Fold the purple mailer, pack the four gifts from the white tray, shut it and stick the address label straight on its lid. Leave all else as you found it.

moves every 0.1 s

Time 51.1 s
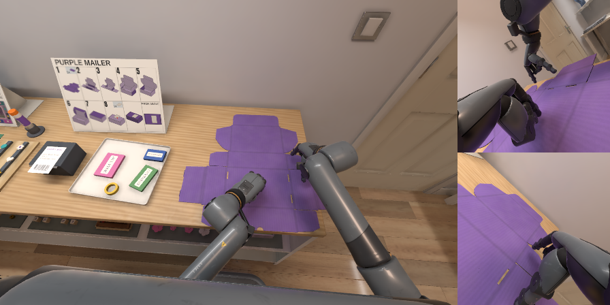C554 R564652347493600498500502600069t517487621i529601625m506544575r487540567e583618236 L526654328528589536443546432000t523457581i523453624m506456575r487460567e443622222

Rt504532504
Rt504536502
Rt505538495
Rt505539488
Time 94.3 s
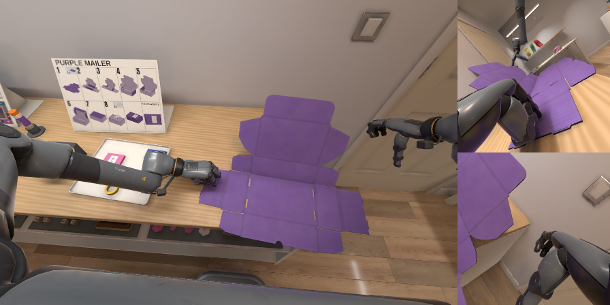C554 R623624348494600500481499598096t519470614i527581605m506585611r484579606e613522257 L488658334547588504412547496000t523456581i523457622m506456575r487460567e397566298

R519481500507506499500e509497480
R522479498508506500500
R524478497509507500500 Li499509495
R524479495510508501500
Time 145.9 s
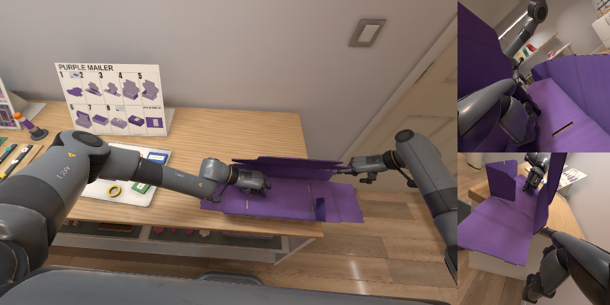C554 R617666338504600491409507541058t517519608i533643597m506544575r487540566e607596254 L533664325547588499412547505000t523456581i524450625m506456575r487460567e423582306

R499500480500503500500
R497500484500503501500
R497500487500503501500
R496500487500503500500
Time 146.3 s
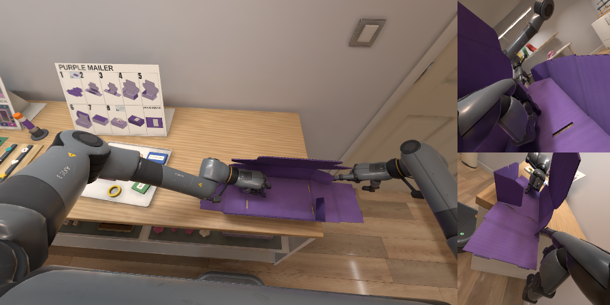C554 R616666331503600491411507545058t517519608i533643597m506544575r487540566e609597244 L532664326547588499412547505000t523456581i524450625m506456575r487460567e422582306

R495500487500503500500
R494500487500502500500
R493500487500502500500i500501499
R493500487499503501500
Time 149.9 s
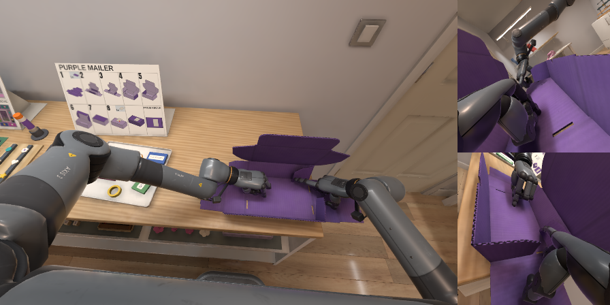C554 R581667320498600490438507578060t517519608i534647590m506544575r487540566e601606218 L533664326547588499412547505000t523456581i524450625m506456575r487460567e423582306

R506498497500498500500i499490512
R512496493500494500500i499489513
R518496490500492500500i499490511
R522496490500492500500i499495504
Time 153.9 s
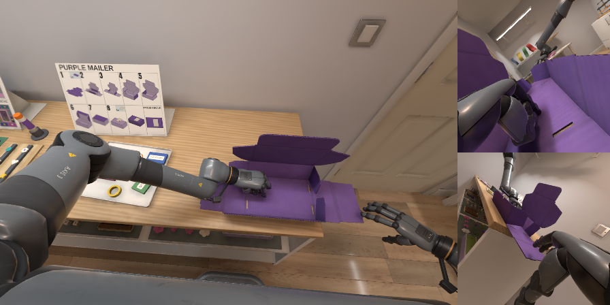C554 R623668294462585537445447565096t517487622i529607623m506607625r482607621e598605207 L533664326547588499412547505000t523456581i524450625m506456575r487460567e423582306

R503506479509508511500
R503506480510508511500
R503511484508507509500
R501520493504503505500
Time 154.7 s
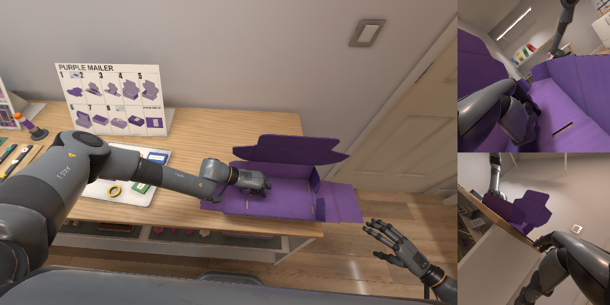C554 R624682286454571554463430561096t517487622i529607623m506607625r482607621e596610219 L533664325547588499412547505000t523456581i524450625m506456575r487460567e423582306

R498523505
R494512509
R492505511
R491501511
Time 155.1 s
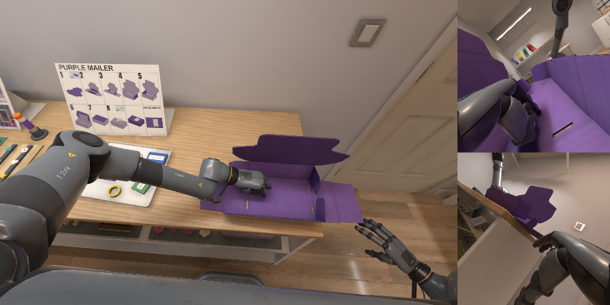C554 R621688289454571553463430561096t517487622i529607623m506607625r482607621e597610229 L533664325547588499412547505000t523456581i524450625m506456575r487460567e423582306

R491500513 Li500499500
R492500513
R494501511
hold
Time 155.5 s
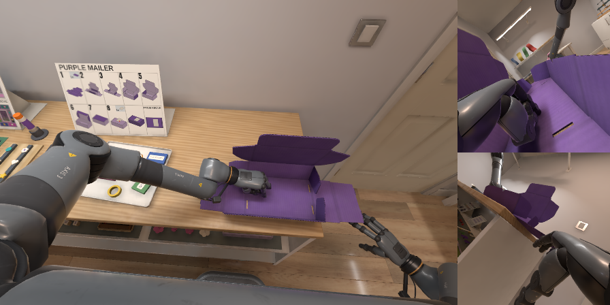C554 R618689294455572553462431561096t517487622i529607623m506607625r482607621e595612227 L533664325547588499412547505000t523456581i524450625m506456575r487460567e423582306

R499500502
hold
hold
R500499500
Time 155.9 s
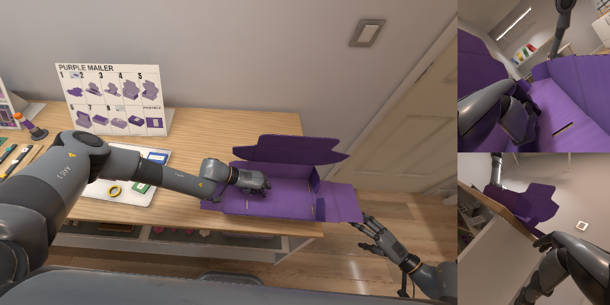C554 R618689295455572553463431561096t517487622i529607623m506607625r482607621e594612227 L533664326547588499412547505000t523456581i524450625m506456575r487460567e423582306

R500496500
R501491500499500500500e500499485
R502487500499499499500
R503486500498499499500
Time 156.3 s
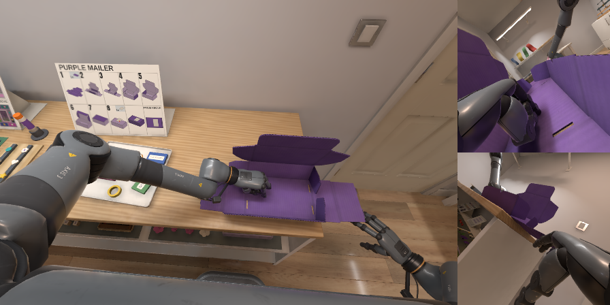C554 R618686295455572552462431562096t517487622i529607623m506607625r482607621e594612222 L533664325547588499412547505000t523456581i524450625m506456575r487460567e423582306

R503485501498499499500
R503485502498498499500
R502484502499498498500
R501484502499498498500
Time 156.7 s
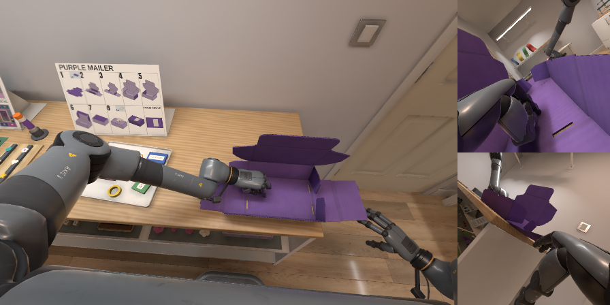C554 R619679295455575549459434563096t517487622i529607623m506607625r482607621e594610215 L533664325547588499412547505000t523456581i524450625m506456575r487460567e423582306

R501484501498498499500
R500482502498497499500
R499480503498497498500m500500499
R497479503497496498500
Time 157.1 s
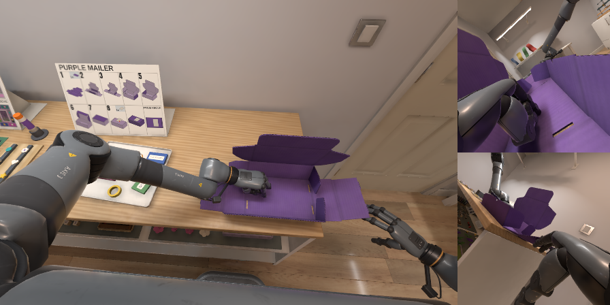C554 R619671296455578545455437563096t517487622i529606623m506607625r482607621e594608210 L533664325547588499412547505000t523456581i524450625m506456575r487460567e423582306

R496478503497496498500
R495477504497495497500e508490488
R493476506497494497500m500500501
R491475507496493497500
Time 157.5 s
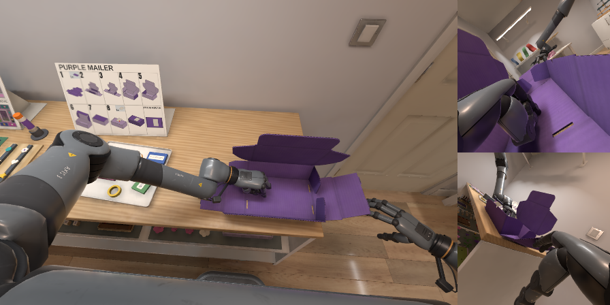C554 R617661297456581537447443563096t517487622i529606623m506607624r482607621e597604205 L533664326547588499412547505000t523456581i524450625m506456575r487460567e423582306

R491476507496493496500
R489477507496493496500
R486479507496493496500
R485480507496493496500
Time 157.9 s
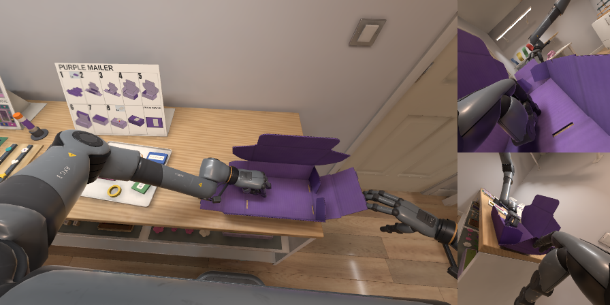C554 R613652299457586529439449561096t517487622i529605624m506607625r482607621e601600203 L533664326547588499412547505000t523456581i524450625m506456575r487460567e423582306

R487482507497493496500
R492489505i500501499
Ri500500499
R500500501500500500500i500499500
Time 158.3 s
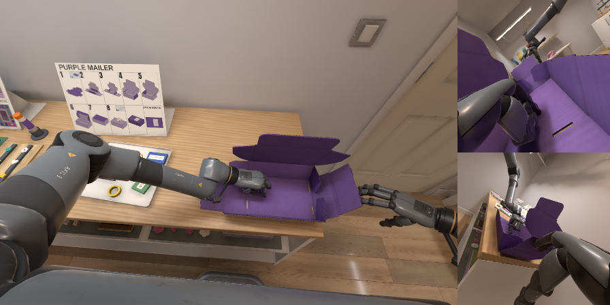C554 R608646301459589522432454557096t517487622i529604623m506607625r482607621e603598203 L533664325547588499412547505000t523456581i524450625m506456575r487460567e423582306

Ri500496502
Ri499495502
hold
Ri500500499
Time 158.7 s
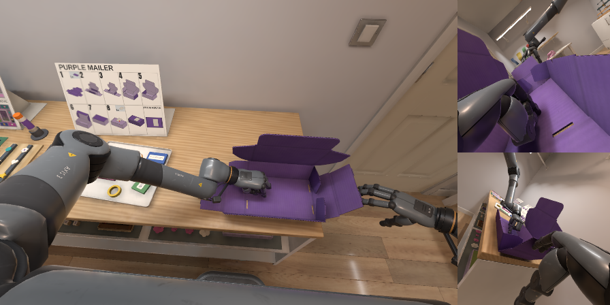C554 R608646301459589522432454558096t517487622i528599625m506607625r482607621e603598203 L533664325547588499412547505000t523456581i524450625m506456575r487460567e423582306

R496496503499498499500i501505499
R489491506497494497500i501507498m500501499e509492504
R488490507497494497500
R494495504499497498500i500504499
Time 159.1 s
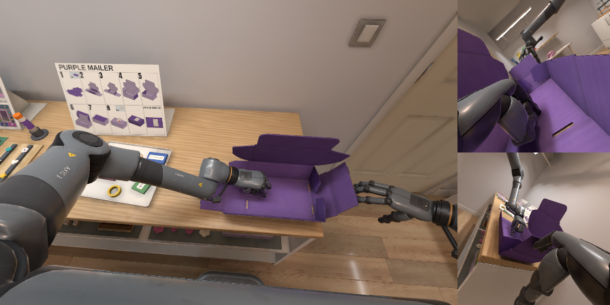C554 R605644303461590517427458555096t517487622i529602625m506607624r482607621e605596204 L533664325547588499412547505000t523456581i524450625m506456575r487460567e423582306

Ri501506498
R500500500i501506498
Ri500505498
hold
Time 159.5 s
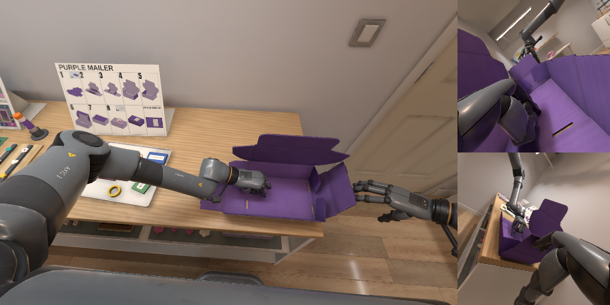C554 R605643303462591517427459554096t517487622i529607623m506608624r482607621e605595204 L532664326547588499412547505000t523456581i524450625m506456575r487460567e422582306

hold
R493494505499497498500
R486489509497493496500
R482488510497492495500
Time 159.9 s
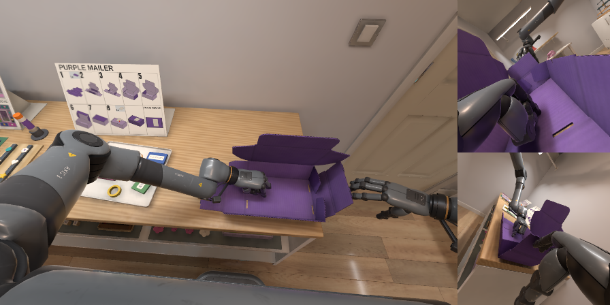C554 R602641305463592514423462551096t517487622i529606623m506608624r482607621e607594206 L532664326547588499412547505000t523456581i524450625m506456575r487460567e422582306

R480490509497492495500
R480491509497492495500 Li500498500
R481492508497492495500
R482494508498492495500i500502499
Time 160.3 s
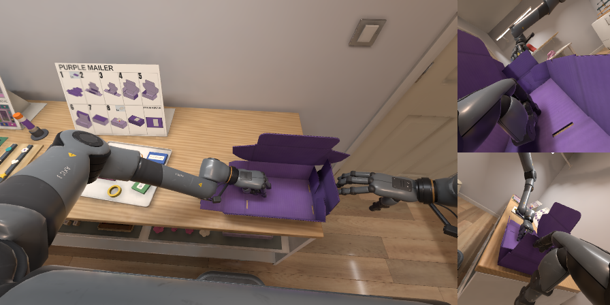C554 R593637308470595506415470543096t517487622i529606623m506608624r482607621e611592210 L533664326547588499412547505000t523456581i524450625m506456575r487460567e423582306

R483497508499493496500
R484498508499493496500
R486498507498494496500
R491499505499496498500i500505498
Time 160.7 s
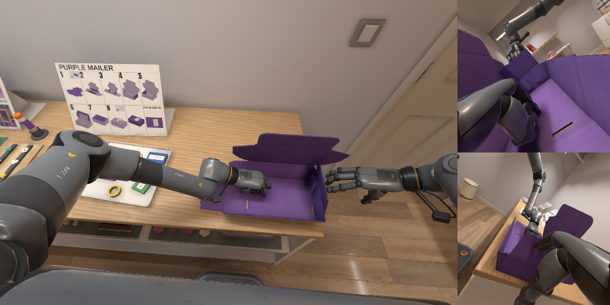C554 R587636311475597501409477535096t517487622i529604624m506608624r482607621e613591216 L533664326547588499412547505000t523456581i524450625m506456575r487460567e423582306

hold
R500500500500500500500
R500500500i501506498
R499501501
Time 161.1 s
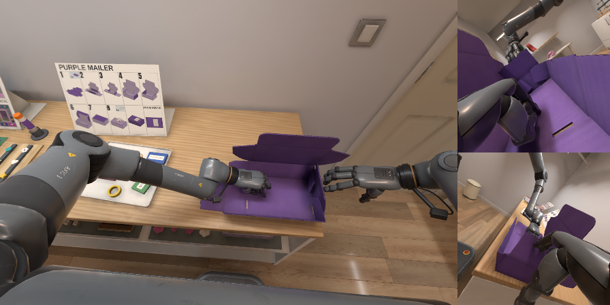C554 R586636312476597500408477533096t517487622i529606623m506608624r482607621e613591217 L532664326547588499412547505000t523456581i524450625m506456575r487460567e422582306

R494502503499497498500 Li500499500
R488503506499495495500
R485504507498494494500
R486504507498495494500i500501500
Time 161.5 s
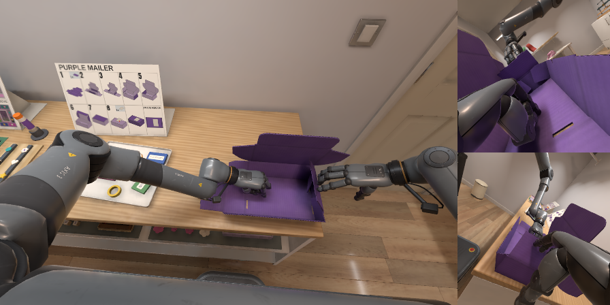C554 R582637313481598497406483528096t517487622i529609622m506608624r482607621e614591221 L532664326547588499412547505000t523456581i524450625m506456575r487460567e423582306

R487506507499495494500
R488508507499495494500i500499500e503497513
R489509506499495494500
R491509505499496494500i500499500m500500501
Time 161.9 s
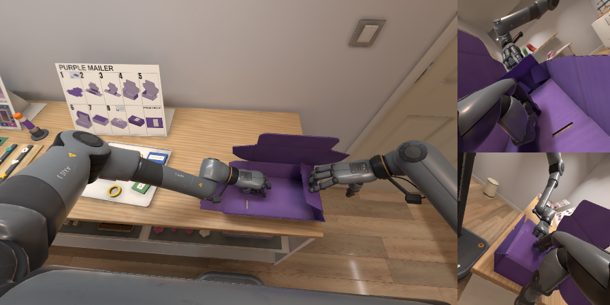C554 R577640316490599494403492521096t517487622i529605624m506607624r482607621e615590227 L533664326547588499412547505000t523456581i524450625m506456575r487460567e423582306

R492511505499496495500
R493512505500496495500
R494513504500497495500m500501500
R495512504499497495500m500502500
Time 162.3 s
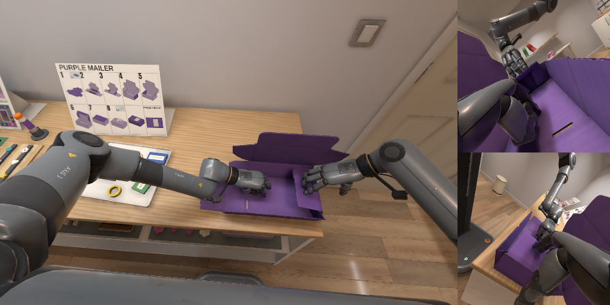C554 R574644317498600493401499515096t517487622i529602625m506606625r482607621e615591231 L533664326547588499412547505000t523456581i524450625m506456575r487460567e423582306

R498509503
hold
Rm500505501
hold
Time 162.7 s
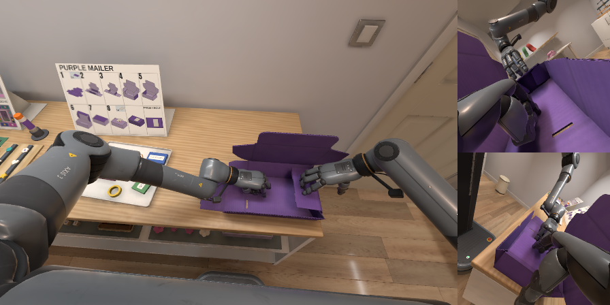C554 R573645318499600493401499513096t517487622i529602625m506604624r482607621e615591233 L532664326547588499412547505000t523456581i524450625m506456575r487460567e423582306

Rm500506500 L499503499500499501500
L499487498500496501500
R499507501m500507500 L500471495500493501500
L501465493500493500500i500499500
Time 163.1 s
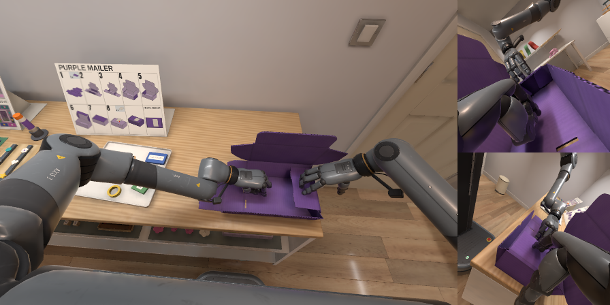C554 R573645318498600493401499513096t517487622i529602625m506609624r482607621e614591232 L532658324546589502411546500000t523456581i524451624m506456575r487460567e416582303

L501472489500495501500i500500501
L502476489500497501500
Rm500503500 L504477487500497501500i500501500
L506478477500494500500i500502499
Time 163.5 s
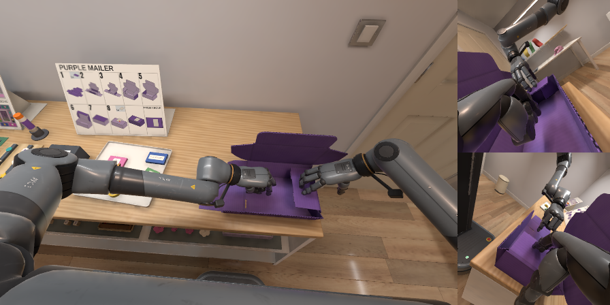C554 R573645318498600493401499513096t517487622i529602625m506608624r482607621e614591233 L533647320544590505411544495000t523456580i524452624m506456575r487460567e408586297

Rm500502500 L507480466500492500500i500501500
L507487460500492501500i500501500
L507496461500492501500
L506507469500493501500
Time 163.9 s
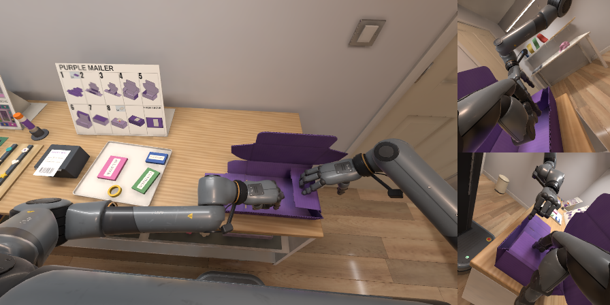C554 R573645318498600493401499514096t517487622i529602625m506608624r482607621e615592233 L536641304542590510411543484000t523456580i524452624m506456575r487460567e405603276

Rm500502501 L505515479500495501500
R501504500m500501501 L504520490
R502503500 L502521499
L501514503499500499500
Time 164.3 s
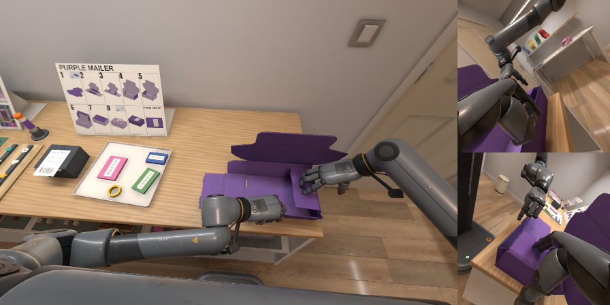C554 R574645318499600493401500514096t517487622i529602625m506609625r482607621e615591233 L538649299541591512412542480000t523456580i524452624m506456575r487460567e408611266

R501503500m500499501
L500501501500500500500
L500500500
Rm500498500 L500500501
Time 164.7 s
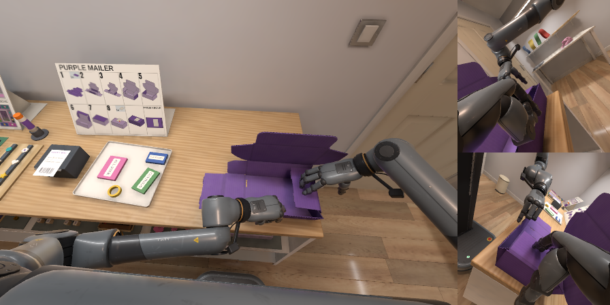C554 R574645318499600493401500513096t517487622i529602625m506609625r482607621e615591233 L538650299541590511412543480000t523456580i524452624m506456575r487460567e408611265

R502503500m500497500 L501500504
R503503499 L501500508
Rm500496501 L501500509
R504502500 L501500509
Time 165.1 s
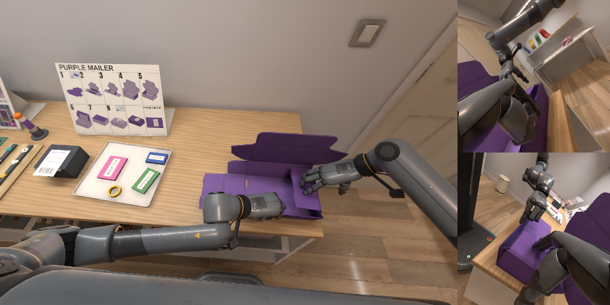C554 R574645318499600493401500514096t517487622i529602625m506610624r482607621e615591232 L538650302541590511412543480000t523456580i523453624m506456575r487460567e409610267

R504502500m500495502 L501500509
R504502500m500494502 L501500509
Rm500494501
Rm500494501 L500501504
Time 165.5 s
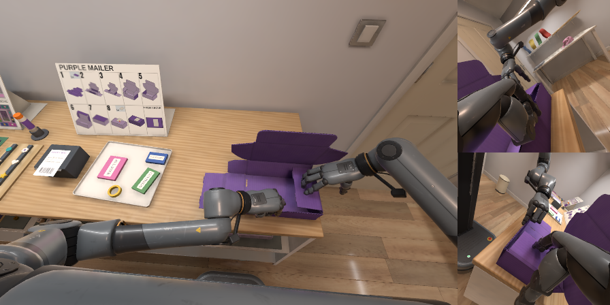C554 R575645318499600493401500513096t517487622i529602625m506609624r482607621e615591233 L538650304542590511412543480000t523456581i523453624m506456575r487460567e409609270

Rm500494501
hold
hold
Rm500494502
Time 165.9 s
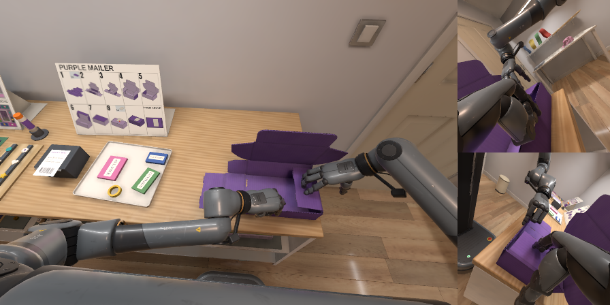C554 R575645318499600493401500513096t517487622i529602625m506608624r482607621e615591233 L538650304542590511412543480000t523456581i523453624m506456575r487460567e409609270

hold
hold
R503506500m500494502
R504508500m500493502 L501501502
R504510500 L501501503
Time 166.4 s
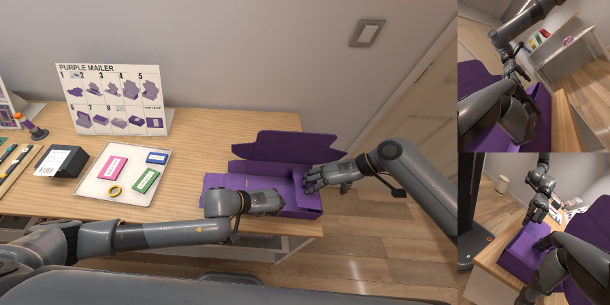C554 R576645318498600493401499513096t517487622i529602625m506609624r482607621e615591233 L538650305541590511412543480000t523456581i523453624m506456575r487460567e410609271

R504512500 L501500504
R504513500
R503511500
R503512499m500491502
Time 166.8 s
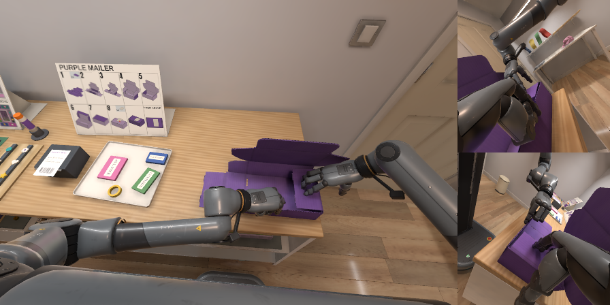C554 R576647318498600494401499513096t517487622i529603625m506609624r482607621e615592233 L538650305541590512412543480000t523456581i523453624m506456575r487460567e410609271

R503515500i501505498 L501501501
R503515500m500490502
Ri501505498
Rm500489502
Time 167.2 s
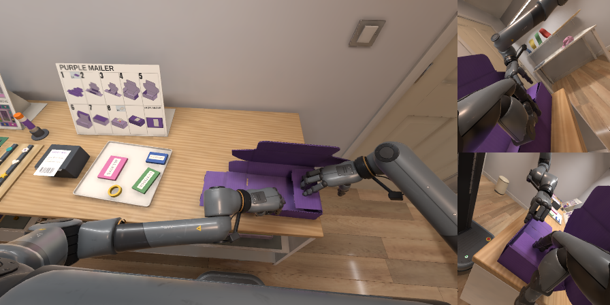C554 R576648319496600494401497513096t517487622i529605624m506610624r482607621e614593233 L539650305541590512412543480000t523456581i523453624m506456575r487460567e410609271

Ri501505498
Rm500488503
hold
Rm500487504
hold
Li500501500
R504510499i500502499m500486503
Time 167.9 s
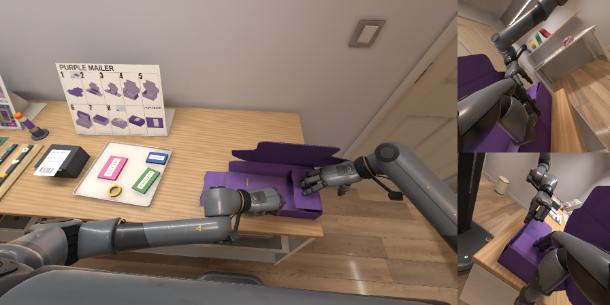C554 R576648319496600494401497513096t517487622i529607623m506609624r482607621e614593233 L539650305541590512412543480000t523456581i523453624m506456575r487460567e410609271

R505507499i500499500
R505504499
R506501499m500485503 Li500501500
R506499499
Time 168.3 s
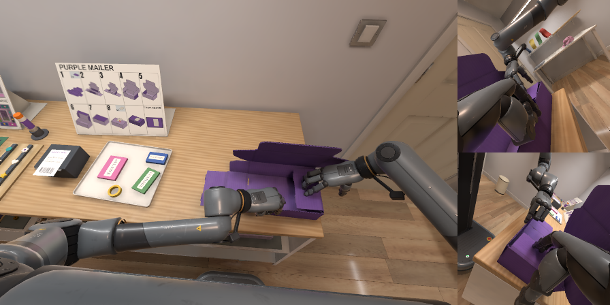C554 R576648318497600493401498513096t517487622i529603624m506606625r482607621e615592232 L539650305541590511412543480000t523456581i523453624m506456575r487460567e410609271

R506499499i500504499
R506498499
R505498499m500495501
R504498499m500499500
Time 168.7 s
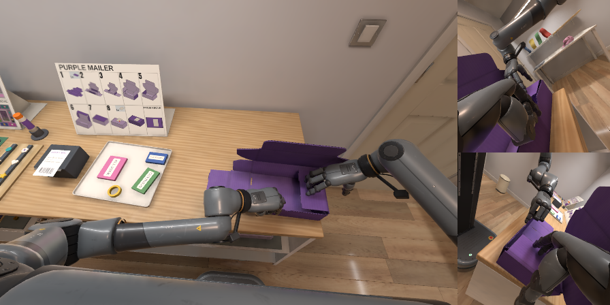C554 R578646318499600493401500513096t517487622i529606623m506597627r482607621e615591232 L538650305541590511412543480000t523456581i523453624m506456575r487460567e409609271

Rm500502500
Rm500504499
Rm500505499
Rm500505499
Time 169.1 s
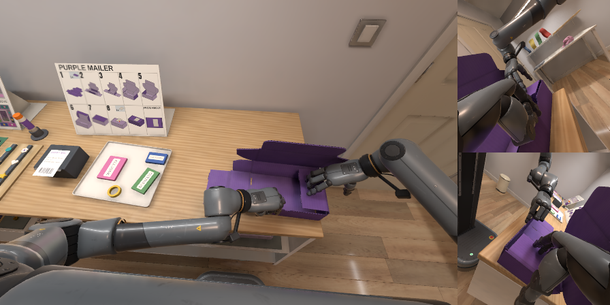C554 R579646317500600492401501514096t517487622i529606623m506601626r482607621e615590232 L538650305541590511412543480000t523456581i523453624m506456575r487460567e409609271

Rm500504499
Rm500504499 Li500501500
Li500500499
Rm500503500 Li500500499
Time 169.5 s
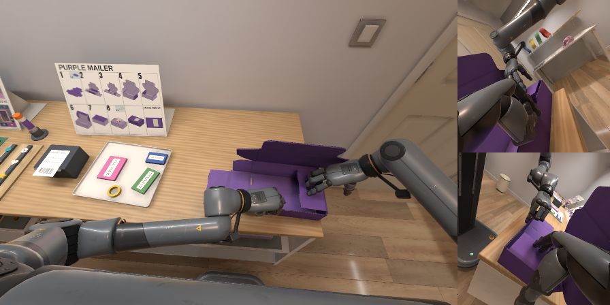C554 R579646317500600492401501514096t517487622i529606623m506606625r482607621e615590232 L538650305541590511412543480000t523456581i523454623m506456575r487460567e409609271

Rm500502500 Li500499501
R500503500 Li500494503
R501507500500501500500 Li500499501
R501509500 Li500499500
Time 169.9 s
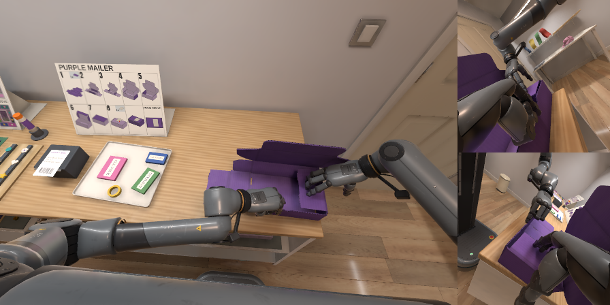C554 R579647317500600492401501514096t517487622i529606623m506608625r482607621e615591232 L538650305541590511412543480000t523456580i524451624m506456575r487460567e409609271

R501509500500501499500 Li500502499
R501509500500501499500
R501509500m500499500 Li500498501
R501508500500501500500
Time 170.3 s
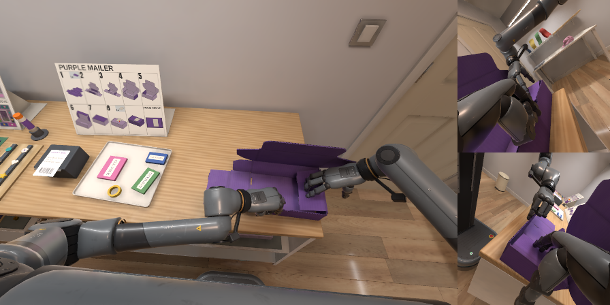C554 R579651317500600492401501515096t517487622i529606623m506608624r482607621e614592231 L538650305541590511412543480000t523456580i524452624m506456575r487460567e409609271

R501508500 Li500499500
Rm500499500 Li500503499
hold
Ri500499500m500499501
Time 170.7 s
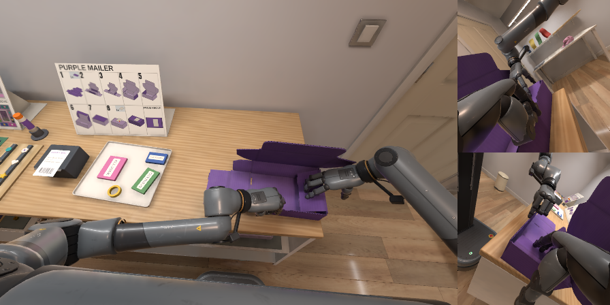C554 R579653317500600492401501516096t517487622i529607623m506608624r482607621e614592231 L538650305541590511412543480000t523456580i523453624m506456575r487460567e409609271

Li500501500
Rt500502501i500495502m500498501r500497500
R498501501t500507502m500499500r501491500
R496501501t500512502r501487500
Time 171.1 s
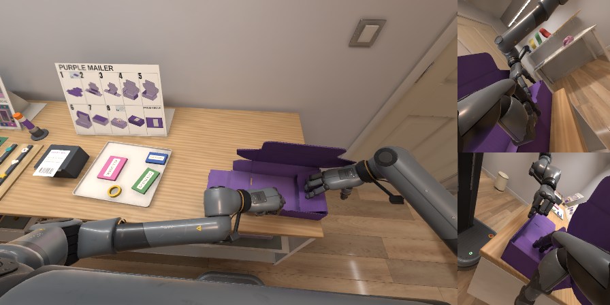C554 R579653317500600492401501516096t517488622i529605624m506607625r482605621e614592231 L538650305541590511412543480000t523456581i523453624m506456575r487460567e409609271

R495501501t500513501i500501500r501487500
R494501501r501487500
R494500501r500501500
R495500501
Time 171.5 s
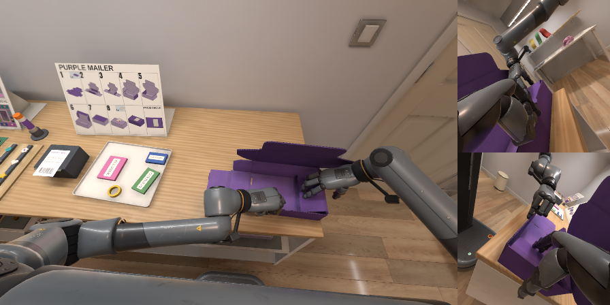C554 R577653318500600493401501516085t517503626i529603624m506606625r484590621e614593232 L538650305541590511412543480000t523456581i523453624m506456575r487460567e410609271

R495501500t500503498
R494501500t500508499
R494501501t500511500
R495500502t500501500i500499500m500499500r500504501
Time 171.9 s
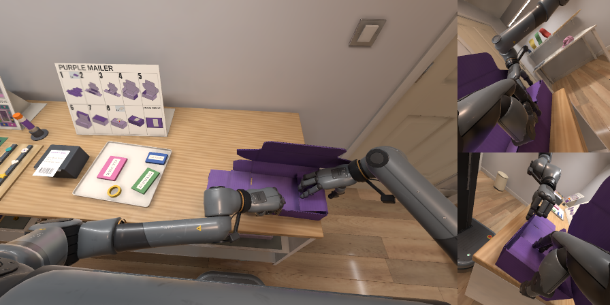C554 R574653318500600492401501516078t517510624i529604624m506606625r483595621e613594232 L538650305541590511412543480000t523456581i523453624m506456575r487460567e409609271

R497500501t500507500i499493502m500495500r500502500
Rt501517498i499487503m500491501r500497501
Rt501527496i499484502m500488501r500496500
Rt501523495i499486500m500490500r500496500
